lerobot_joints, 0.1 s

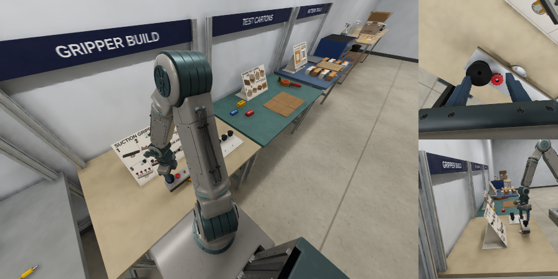R joints 24 23 26 138 -27 23 -14, 391 -4 168, 1 -1 -100, 64 -77 1, 60. Torso joints 615. Base. Camera -18 98 826, 51 -46 -73, -67 -74 0
{"j1.pos": 24.2, "j2.pos": 23.1, "j3.pos": 26.2, "j4.pos": 138.4, "j5.pos": -27.3, "j6.pos": 22.7, "j7.pos": -14.4, "grip.pos": 55, "t1.pos": 614.5, "forward.pos": 0.0, "left.pos": 0.0, "turn_left.pos": 0.0}

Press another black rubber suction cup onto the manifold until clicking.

{"j1.pos": 33.7, "j2.pos": 23.8, "j3.pos": 28.1, "j4.pos": 134.6, "j5.pos": -25.4, "j6.pos": 26.3, "j7.pos": -24.7, "grip.pos": 54, "t1.pos": 614.5, "forward.pos": 0.1, "left.pos": 0.0, "turn_left.pos": 0.0}
